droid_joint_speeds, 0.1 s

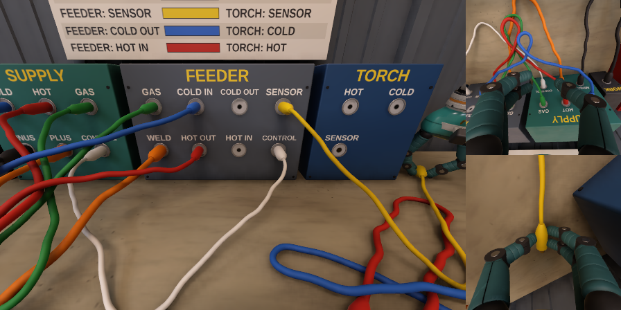R joints 88 74 -97 73 102 -56 -36, 568 -445 18, 19 -1 -98, 61 79 11, 13, tips 0 -18 144, 12 12 146, -12 11 146. L joints 121 99 -92 128 106 -81 -48, 379 300 241, 21 -3 -98, 18 98 0, 34, tips 0 26 145, 12 -25 147, -12 -25 146. Torso joints 472. Base. Head 0 23. Camera 200 0 209, 92 0 -39, 0 -100 0

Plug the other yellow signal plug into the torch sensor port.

[0.20, 0.27, -0.12, 0.32, -0.01, -0.12, -0.02, 1.00, 0.000, -0.012, 0.013, 0.000, 0.003, 0.010, 0.000, 0.010, 0.010, -0.04, -0.01, -0.03, 0.00, -0.02, 0.03, 0.00, 0.73, 0.000, 0.000, 0.000, 0.000, 0.000, 0.000, 0.000, 0.000, 0.000, 0.009, 0.000, 0.000, 0.00, 0.00, 0.00]
